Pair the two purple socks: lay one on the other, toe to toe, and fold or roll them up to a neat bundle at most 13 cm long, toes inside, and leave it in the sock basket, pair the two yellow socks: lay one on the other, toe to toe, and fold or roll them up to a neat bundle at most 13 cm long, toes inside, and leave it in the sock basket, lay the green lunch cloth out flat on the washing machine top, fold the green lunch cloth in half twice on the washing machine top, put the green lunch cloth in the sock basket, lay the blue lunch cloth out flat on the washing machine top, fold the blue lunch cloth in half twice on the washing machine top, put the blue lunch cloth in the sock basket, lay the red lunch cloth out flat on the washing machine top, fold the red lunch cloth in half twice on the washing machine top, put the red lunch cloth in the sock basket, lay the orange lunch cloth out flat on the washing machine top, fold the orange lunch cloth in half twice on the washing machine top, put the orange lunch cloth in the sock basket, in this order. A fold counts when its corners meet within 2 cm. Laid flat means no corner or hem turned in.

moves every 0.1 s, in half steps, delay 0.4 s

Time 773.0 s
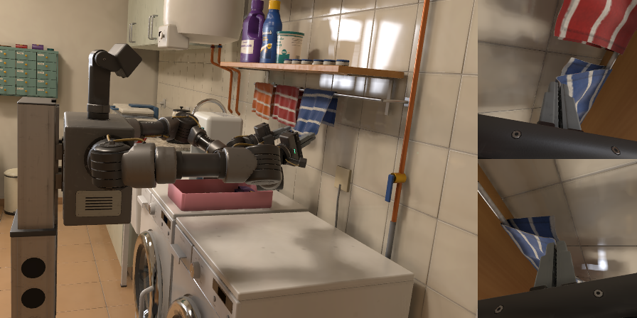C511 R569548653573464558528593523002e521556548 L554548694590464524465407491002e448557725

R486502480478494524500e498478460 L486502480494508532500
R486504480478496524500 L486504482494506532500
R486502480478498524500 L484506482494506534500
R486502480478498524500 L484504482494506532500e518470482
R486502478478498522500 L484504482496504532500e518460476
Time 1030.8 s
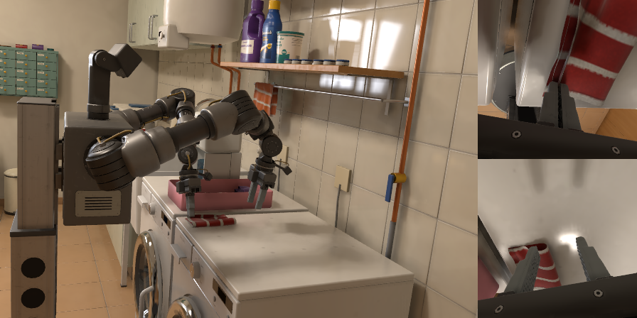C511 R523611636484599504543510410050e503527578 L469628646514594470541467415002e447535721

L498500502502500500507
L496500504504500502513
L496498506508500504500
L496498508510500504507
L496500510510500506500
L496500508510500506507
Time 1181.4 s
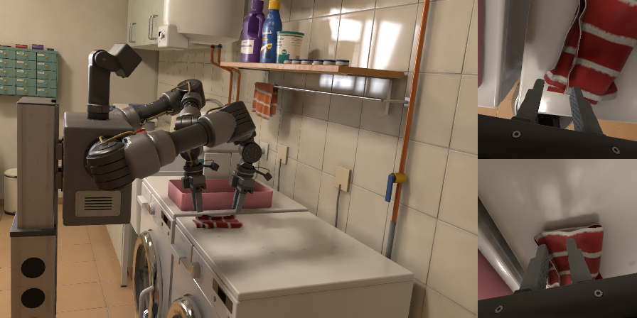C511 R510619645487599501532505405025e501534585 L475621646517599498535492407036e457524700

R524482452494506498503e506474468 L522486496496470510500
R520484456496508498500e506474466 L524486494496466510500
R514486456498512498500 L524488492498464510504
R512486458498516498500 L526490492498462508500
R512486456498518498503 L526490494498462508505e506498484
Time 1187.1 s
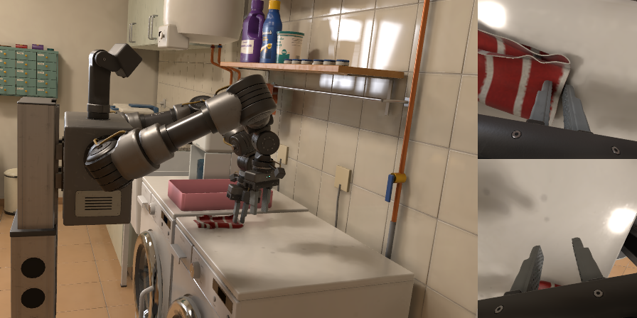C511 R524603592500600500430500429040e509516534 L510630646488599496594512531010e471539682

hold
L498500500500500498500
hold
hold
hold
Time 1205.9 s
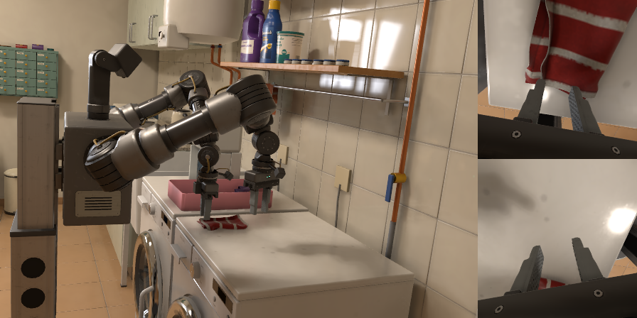C511 R524603592500600500430500429040e509516534 L482625634500600500534500406030e462517680

L498508504
L498510504
L498510504
L500510504
L500508502
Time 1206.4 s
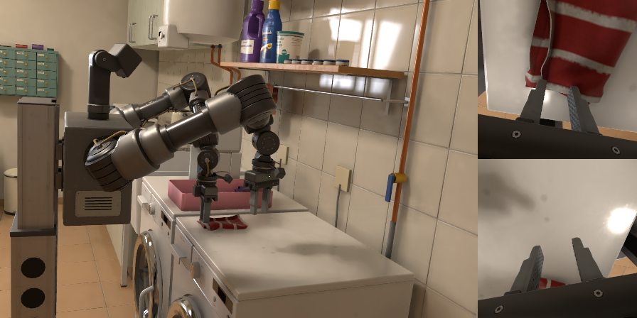C511 R524603592500600500430501429040e509516534 L482628635500600500534500406030e463519681

L498506502
hold
hold
L500502500
L500502500500500500497
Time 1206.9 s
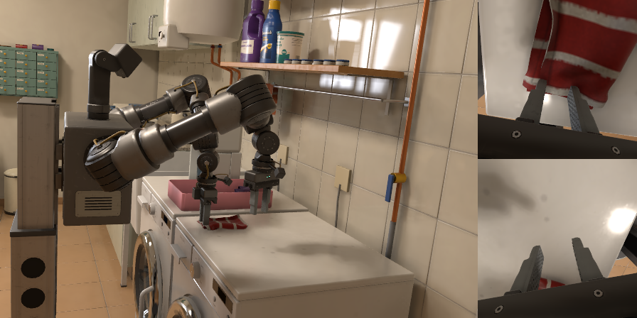C511 R524603592500600500430501429040e509516534 L481630636500600500534500406030e464521681

hold
hold
hold
L500500502500500500497
L498502504
L498502506500500500496
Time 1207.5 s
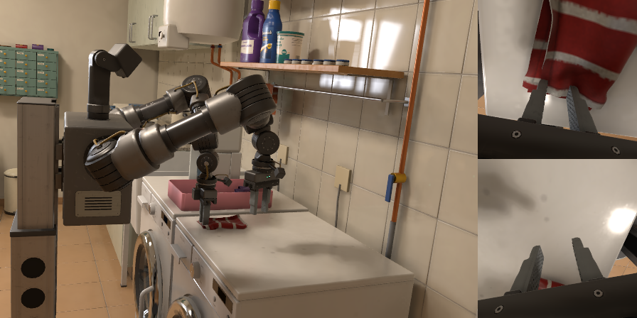C511 R524603592500600500430501429040e509516534 L481630636500600500534500406028e464521681

L498502506
L498500506500500500497
L498502506
L498502504
hold
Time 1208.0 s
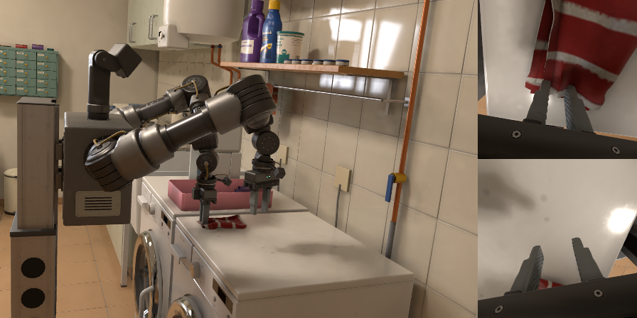C511 R524603592500600500430501429040e509516534 L481630637500600500534500406021e464521682

L498500500500500502497
hold
L500502502
hold
hold
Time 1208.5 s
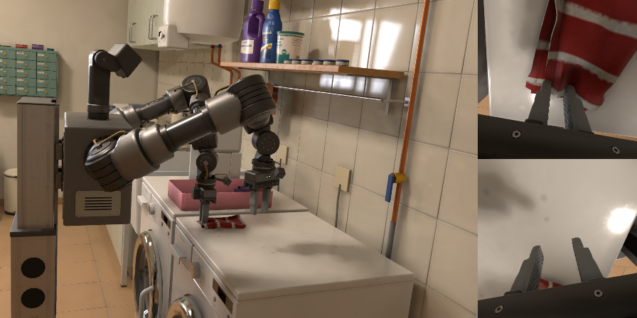C511 R524603592500600500430501429040e509516534 L481630638500600500534500406016e463521683

hold
L500500502e498492494
L498498502e498492494
L498494500
L500492500500500500509
L500492500
L500492500500500500513
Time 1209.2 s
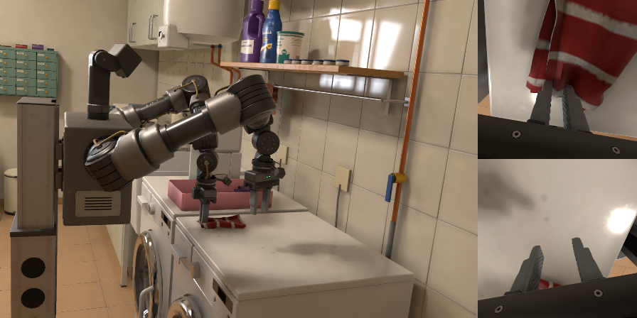C511 R524603592500600500430501429040e509516534 L481630638500600500534500406016e463520683

L500492500
L500492502500500500508
L500492502
L500492502
L504490504500498500500
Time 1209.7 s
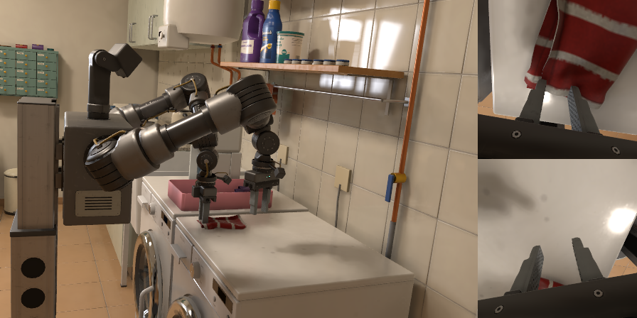C511 R524603592500600500430500429040e509516534 L480628638500600500534500406032e463519683

L510488506500496500504
L518484510500494500500
L526484514500494500500
L532482518500492500500
L534484520500492500504
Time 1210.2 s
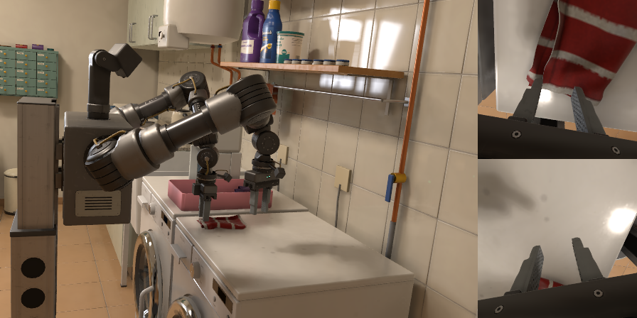C511 R524603592500600500430501429040e509516534 L481626638500600500535500406040e461518683

L532484518500492498500
L530486516500494498500
L524488512500494500500
L516492508
hold
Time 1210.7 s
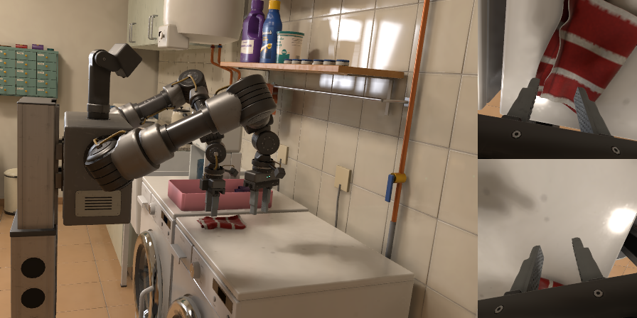C511 R524603592500600500430501429040e509516534 L488622643500600500541500409048e460516686

L502500502500500500503
hold
hold
hold
hold
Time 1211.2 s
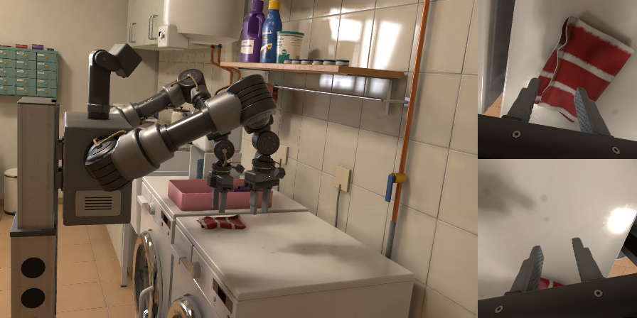C511 R524603592500600500430501429040e509516534 L493620645500600500544500410048e459516686

hold
L496500498502500500500
L492500494
L488500490504502502500
L482502488506504502500
L478504484508504502500
L474504482508504502500e504490468
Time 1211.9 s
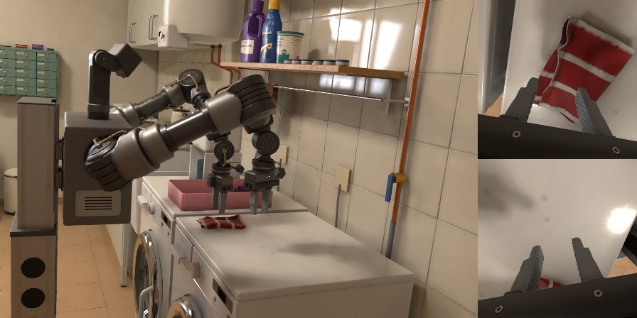C511 R524603592500600500430500429040e509516534 L492620644500600500544501410051e460516686

L474504482508504504500e504490468
L472504482506504504500e504494468
L476506480506504504500e506498470
L478506482506504502503
L482506484504504502500
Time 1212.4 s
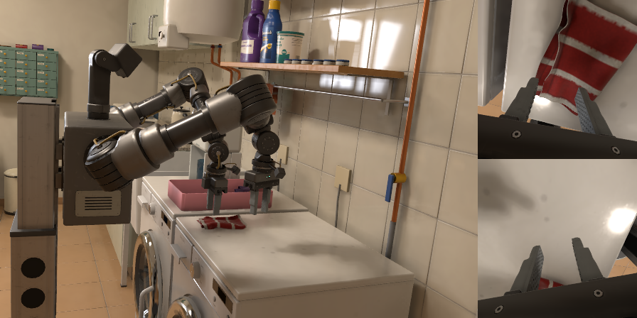C511 R524603592500600500430500429040e509516534 L486621641498600507541507409051e461514679

L484506486504502502500
L490510490
L494512492
L496514494
L498516494
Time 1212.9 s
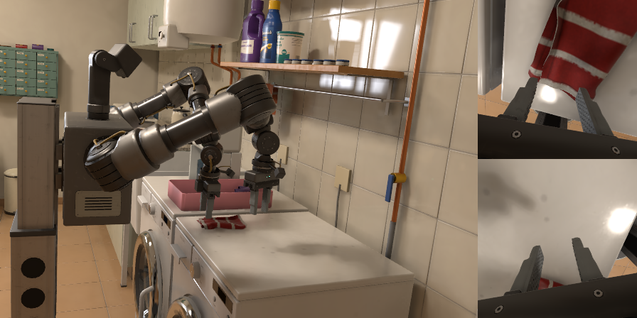C511 R524603592500600500430501429040e509516534 L481622636496599511538512408054e462514673

L500516494
L502514492
L504512490
L504512490
L502510492
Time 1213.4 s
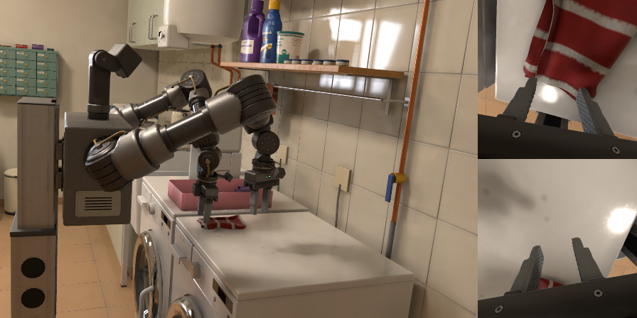C511 R524603592500600500430501429040e509516534 L480626635496599512538513408054e464517671

L502508496
L500504498
L500500500
L502494502500500500497
L504490504
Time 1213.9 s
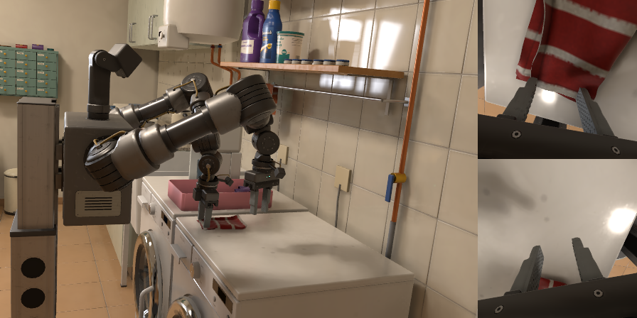C511 R524603592500600500430501429040e509516534 L481629633495599512538513408054e466519669

L506482506
L506478508
L504484506
hold
hold
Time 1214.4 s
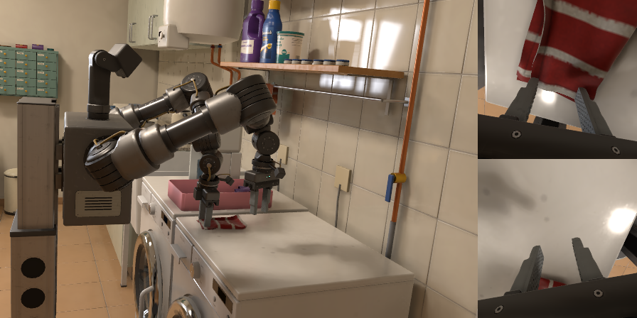C511 R524603592500600500430500429040e509516534 L482627633496599512538512408051e465518669

L506494504500500500503
L512490508
L518494512
L520502514
L522506512
L520508510
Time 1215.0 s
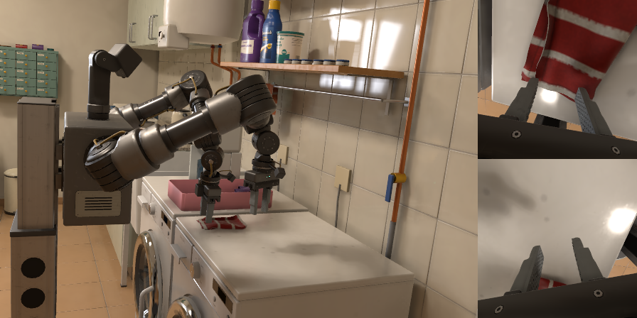C511 R524603592500600500430501429040e509516534 L483624634496599512538512408051e464516671

L514512504
L508514498
L506514492
L504514492
L504512492
